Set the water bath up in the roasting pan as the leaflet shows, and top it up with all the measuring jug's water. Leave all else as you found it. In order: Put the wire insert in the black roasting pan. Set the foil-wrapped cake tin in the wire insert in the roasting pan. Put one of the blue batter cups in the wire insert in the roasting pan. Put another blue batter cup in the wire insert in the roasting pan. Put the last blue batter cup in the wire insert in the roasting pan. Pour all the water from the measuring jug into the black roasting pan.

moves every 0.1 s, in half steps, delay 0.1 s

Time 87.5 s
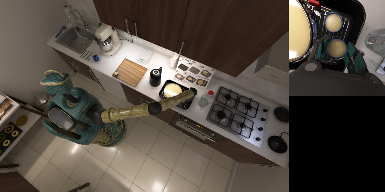C566 R611861397508599515586501449055e508755336

R491528508
R492524506
R493518502
R494514500
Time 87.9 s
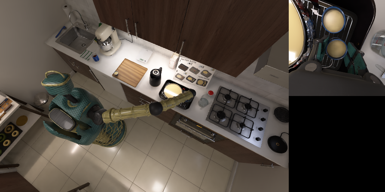C566 R610869398508598515586501449055e509758338

R496510501
hold
hold
R496502501
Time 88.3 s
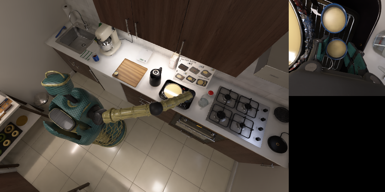C566 R610871398509598515586500449055e509758338

hold
R498502499500500500514
R500502500500500500512
hold
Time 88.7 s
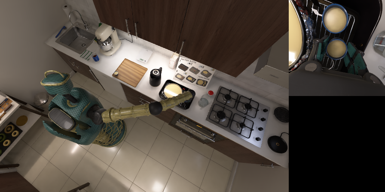C566 R610871398509598515586500449066e509759338

hold
R501496496
R501482496
R501460496
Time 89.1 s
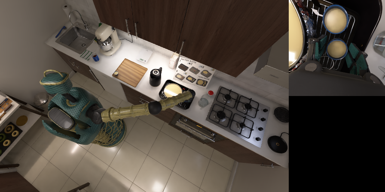C566 R609870399509598515586500449067e510760338

R499436497
R487424502500498500500
R467426504
R440438509498496499504e476440464
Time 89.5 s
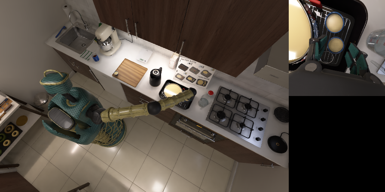C566 R609859398509598515586500450067e507754336

R409456513498492499500e470434458
R382474517500490500503
R366484522500488500500
R357488523497488501500
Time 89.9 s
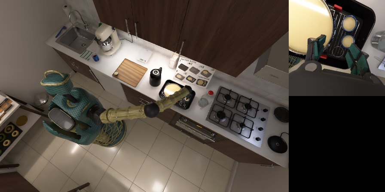C566 R592850400508598516589500454071e500738327

R355492523497488501500
R357494523499488502503e467454480
R360496526499488502500e470460483
R364498528499488502500
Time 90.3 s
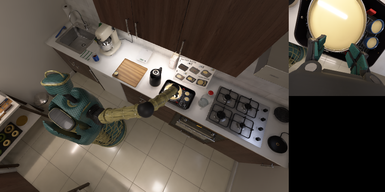C566 R558848406508598517593499463073e487718324

R370500530499488504500
R373504533501488504503
R376506536501488504500e463462528
R373502544499488502500e464462538
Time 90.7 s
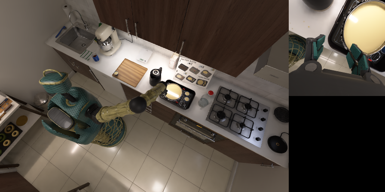C566 R533847413506598517596499471076e481710327

R369498555499488502500e462462550
R369496563499488502505e460464560
R370500566499488502500e458470568
R376502566501490503500e457472572
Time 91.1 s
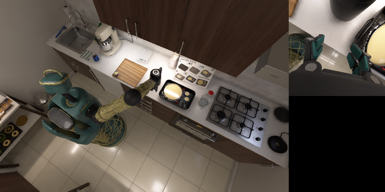C566 R502847425504599517598499480081e469700344

R378504566501490503500e456476574
R379504569501490503503e455480578
R379504571501490503500e451484581
R380504573499490502500e449488582
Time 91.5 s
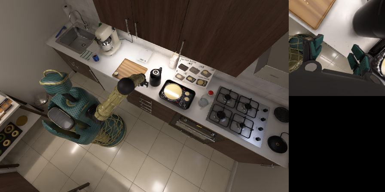C566 R480847438503598517599499486084e460696357

R383508572499490502500e449494582
R388510570502492501500e448498579
R390510570502492501500e446500579
R389510572501492503500e444504578
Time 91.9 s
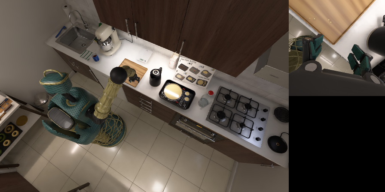C566 R453849455502599517600499493084e444693380

R389512572501492503500e443508576
R389514572501492503500
R389512572501492503500
R389512572501492503500
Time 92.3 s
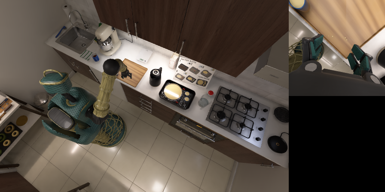C566 R429851471501599517600499499084e430695397

R389512572502492501500
R391512571502492501500
R395512568501492503500
R413508557501494503500
